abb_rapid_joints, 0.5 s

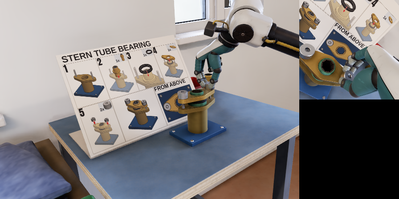R joints -8 19 124 -5 -87 40, 377 -347 144, 0 0 -100, 83 -55 0, 15, tips 21 33 123, 24 61 124, 6 65 125, -10 43 56, -22 41 51. Torso joints 457. Base. Camera 246 401 383, 37 -86 -34, -93 -37 -9
MoveAbsJ [-7.8,19.2,124.4,-4.5,-86.7,40.5], vmax, fine, tool0;
g_MoveTo 14.5;
Set_thumb [21.3,33.2,123.5];
Set_index [24.1,60.7,124.0];
Set_middle [5.9,64.7,124.8];
Set_ring [-9.6,42.7,55.7];
Set_little [-21.8,41.5,50.6];
Set_torso [457.0];
Set_base [0.0,0.0,0.0];

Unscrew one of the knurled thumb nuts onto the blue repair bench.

MoveAbsJ [-15.5,37.3,126.9,17.0,-73.2,33.5], vmax, fine, tool0;
g_MoveTo 0.0;
Set_thumb [7.7,52.9,114.8];
Set_index [22.7,56.1,122.7];
Set_middle [5.9,51.5,119.2];
Set_ring [-10.2,42.3,55.9];
Set_little [-21.1,40.6,51.3];
Set_base [0.1,0.3,0.0];
